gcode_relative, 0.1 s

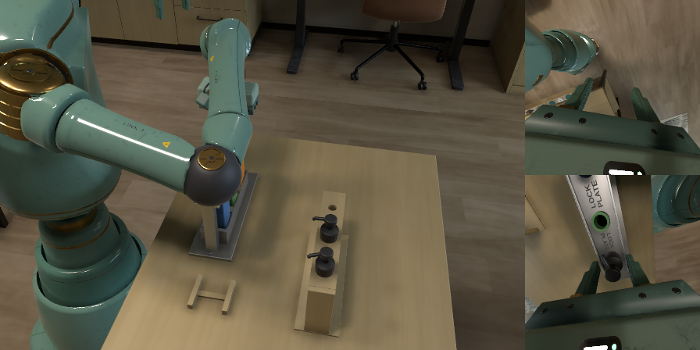R 397 -143 165, 0 0 -100, -89 46 0, 47. L 331 237 293, -7 11 -99, 86 51 0, 68. Base. Camera 265 -967 776, 18 73 -66, 97 -24 0

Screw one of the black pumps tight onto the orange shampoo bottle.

T1 G91 G1 X0.0 Y0.0 Z0.0 A0.0 B0.0 C0.0 S49.1
